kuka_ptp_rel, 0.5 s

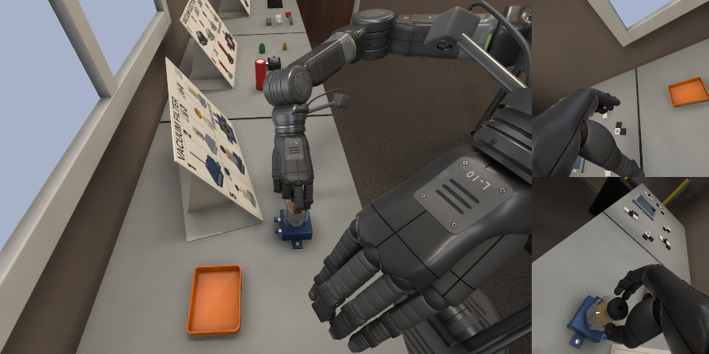R joints 77 57 -77 84 110 -65 -50, 509 -272 981, 0 0 -100, 34 94 0, 44, tips 15 17 124, 24 76 125, 6 77 125, -10 41 66, -21 39 59. L joints 82 -7 -35 69 20 -109 37, 583 -15 1200, 0 0 -100, -100 0 0, 96, tips 15 12 123, 21 -106 124, 4 -106 125, -13 -107 122, -28 -104 102. Torso joints 342. Camera 716 47 1457, -26 -62 -74, -91 42 -3

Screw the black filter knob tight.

R: PTP_REL {A1 4.66, A2 -17.55, A3 -2.11, A4 -27.05, A5 4.67, A6 -33.45, A7 -50.19}
R: GRIP(44.8)
L: PTP_REL {A1 0.04, A2 -0.02, A3 0.01, A4 0.18, A5 0.00, A6 -0.17, A7 0.06}
